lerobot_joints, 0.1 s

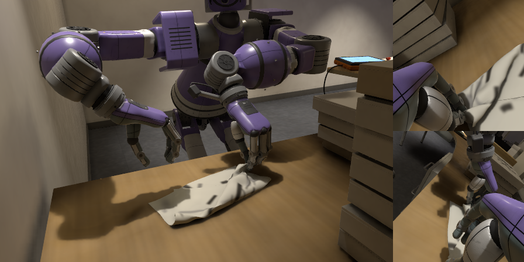R joints -41 112 71 73 140 -80 -91, 521 -359 76, 2 11 -99, 5 99 11, 31, tips 15 24 125, 21 70 125, 4 70 125, -13 70 121. L joints 120 -9 -91 79 44 -96 100, 551 -160 32, 4 0 -100, -97 -24 -4, 0, tips 15 -47 121, 21 -56 126, 5 -48 123, -13 -48 122. Torso joints 244. Camera 1079 -459 331, -89 30 -34, 34 94 -6
{"right_j1.pos": -41.4, "right_j2.pos": 111.8, "right_j3.pos": 70.8, "right_j4.pos": 72.6, "right_j5.pos": 140.3, "right_j6.pos": -79.9, "right_j7.pos": -90.8, "right_grip.pos": 32, "right_thumb_x.pos": 15.0, "right_thumb_y.pos": 23.9, "right_thumb_z.pos": 124.5, "right_index_x.pos": 20.9, "right_index_y.pos": 69.9, "right_index_z.pos": 125.3, "right_middle_x.pos": 3.6, "right_middle_y.pos": 69.8, "right_middle_z.pos": 125.3, "right_ring_x.pos": -12.8, "right_ring_y.pos": 70.0, "right_ring_z.pos": 121.2, "left_j1.pos": 119.7, "left_j2.pos": -8.9, "left_j3.pos": -90.7, "left_j4.pos": 79.1, "left_j5.pos": 43.7, "left_j6.pos": -96.4, "left_j7.pos": 100.1, "left_grip.pos": 0, "left_thumb_x.pos": 15.3, "left_thumb_y.pos": -47.2, "left_thumb_z.pos": 121.2, "left_index_x.pos": 20.9, "left_index_y.pos": -55.7, "left_index_z.pos": 125.8, "left_middle_x.pos": 5.4, "left_middle_y.pos": -48.3, "left_middle_z.pos": 122.8, "left_ring_x.pos": -12.5, "left_ring_y.pos": -48.0, "left_ring_z.pos": 122.0, "t1.pos": 244.2}

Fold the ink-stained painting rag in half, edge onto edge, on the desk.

{"right_j1.pos": -41.5, "right_j2.pos": 112.1, "right_j3.pos": 70.7, "right_j4.pos": 71.3, "right_j5.pos": 140.5, "right_j6.pos": -80.7, "right_j7.pos": -90.8, "right_grip.pos": 32, "right_thumb_x.pos": 15.6, "right_thumb_y.pos": 24.1, "right_thumb_z.pos": 124.5, "right_index_x.pos": 21.4, "right_index_y.pos": 70.5, "right_index_z.pos": 125.4, "right_middle_x.pos": 3.6, "right_middle_y.pos": 69.7, "right_middle_z.pos": 125.3, "right_ring_x.pos": -12.8, "right_ring_y.pos": 70.1, "right_ring_z.pos": 121.2, "left_j1.pos": 119.3, "left_j2.pos": -9.6, "left_j3.pos": -90.7, "left_j4.pos": 78.3, "left_j5.pos": 44.1, "left_j6.pos": -97.3, "left_j7.pos": 100.3, "left_grip.pos": 0, "left_thumb_x.pos": 20.5, "left_thumb_y.pos": -76.3, "left_thumb_z.pos": 102.9, "left_index_x.pos": 19.4, "left_index_y.pos": -30.3, "left_index_z.pos": 113.3, "left_middle_x.pos": 5.1, "left_middle_y.pos": -42.2, "left_middle_z.pos": 119.4, "left_ring_x.pos": -12.5, "left_ring_y.pos": -47.9, "left_ring_z.pos": 122.0, "t1.pos": 244.2}
